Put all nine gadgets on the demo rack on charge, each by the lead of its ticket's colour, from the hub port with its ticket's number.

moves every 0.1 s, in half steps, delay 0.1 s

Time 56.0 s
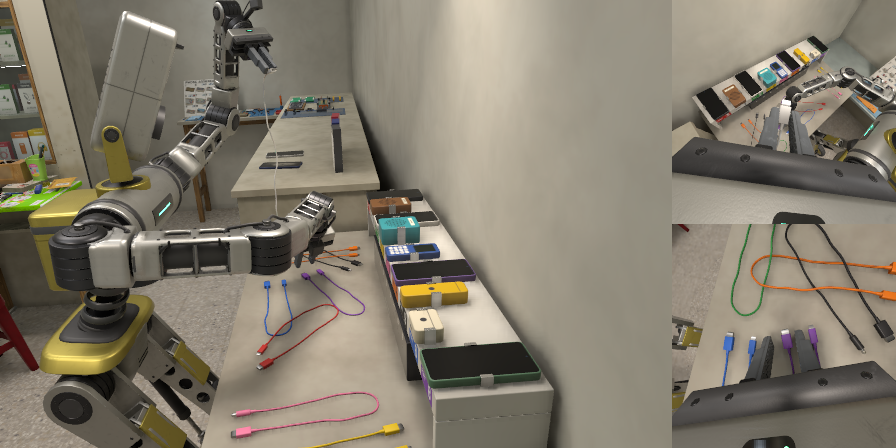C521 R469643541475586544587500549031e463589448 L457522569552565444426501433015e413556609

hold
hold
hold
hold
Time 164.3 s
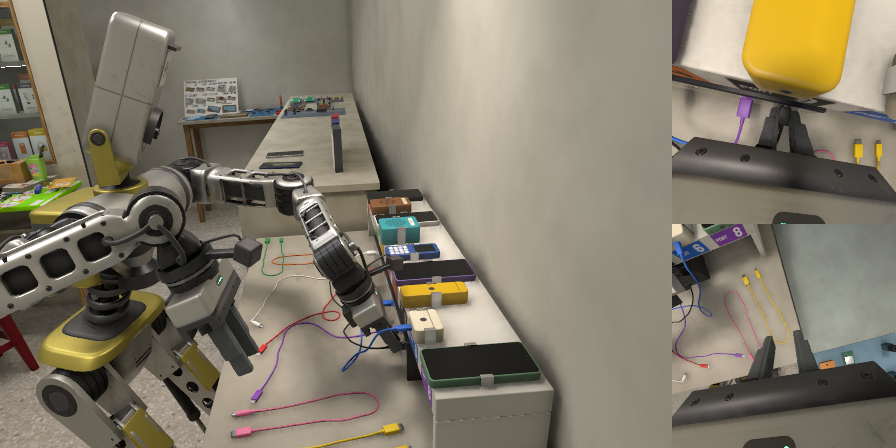C521 R465597379537593499497500400027e379567357 L519641443549587502504500400015e471585511

hold
hold
L498498501500500500514
L498498501500500500509
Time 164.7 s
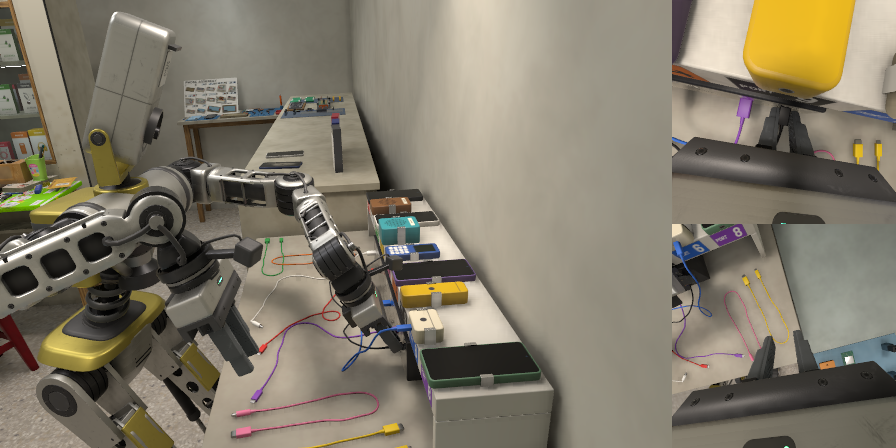C521 R465597379537593499497500400027e379567357 L519640443549587502504500400029e471585511

hold
hold
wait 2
L496490499
L490478501
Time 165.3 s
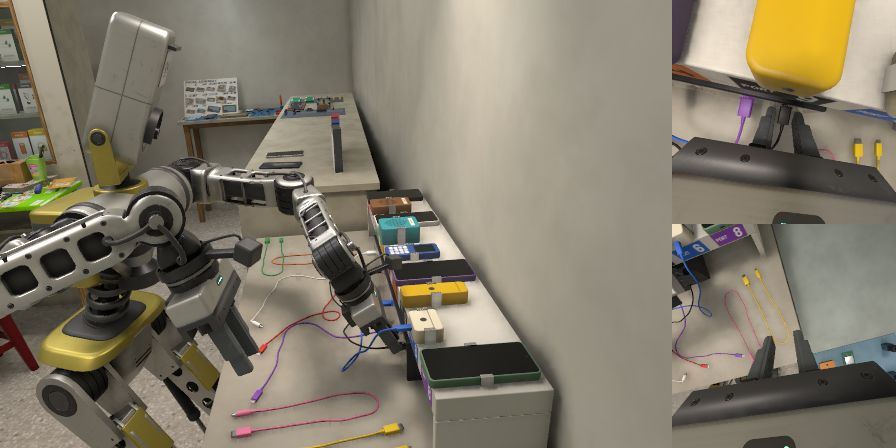C521 R465597379536593499497500400027e379567357 L519640443549587502504500400024e471584511

L480458504501500502500
L470444510501498504500
L460436526499494504500e508458531
L453440543499490504500
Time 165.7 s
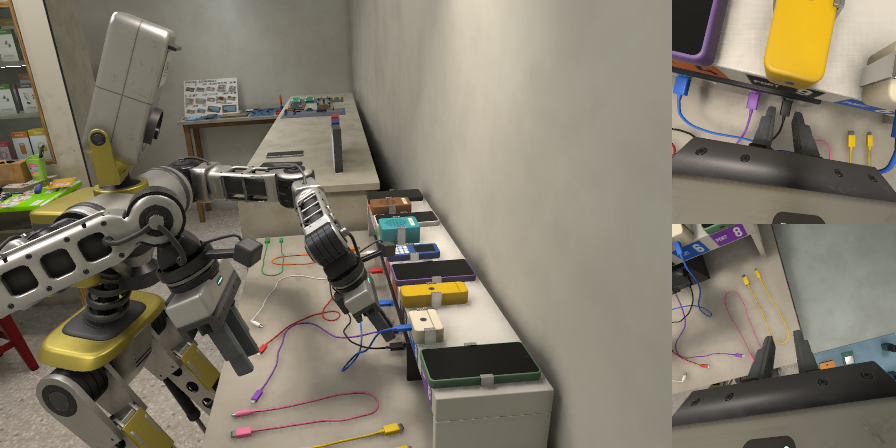C521 R465597379537593499497500400027e380567358 L514631445548588503505500400024e473578515

L453450562500486506500
L455458574500482506500
L461478587501478508500
L468494593501476508500
